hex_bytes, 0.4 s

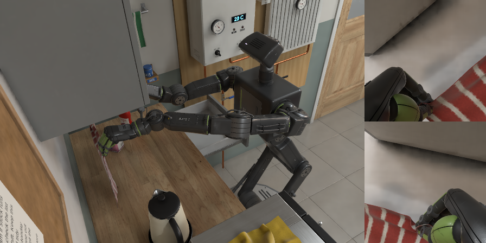R -441 699 928, -28 62 -73, -61 -70 -37, 0, tips 13 44 124, 22 49 125, 4 50 126, -12 47 122, -28 49 109. L -357 704 751, -65 72 -25, 67 70 26, 0, tips 14 -43 124, 22 -50 126, 3 -46 124, -13 -47 122, -28 -49 110. Base. Camera 2002, -6 62 78, 100 9 0

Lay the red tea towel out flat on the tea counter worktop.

7FD57B8498767CF80EFEC7E778286580683A82A7F382A82180080080080080080081DA8C84679882A83AFFF800800800800800800800800800800800800800800800800800800
